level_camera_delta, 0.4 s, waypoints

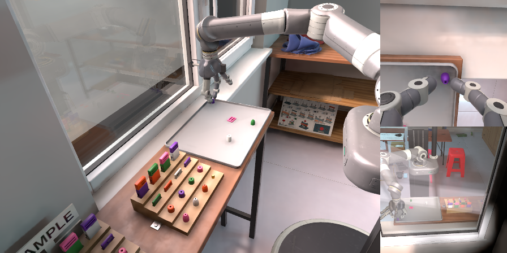R 56 512 983, 2 100 2, 52 -3 86, 20, tips 0 -23 176, 30 125 157, 0 21 178, -30 125 157. Camera 552, -5 56 83, 100 8 0

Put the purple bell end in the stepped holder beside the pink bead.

R498504497500500500501t500501500i500501499m500500500r500499500
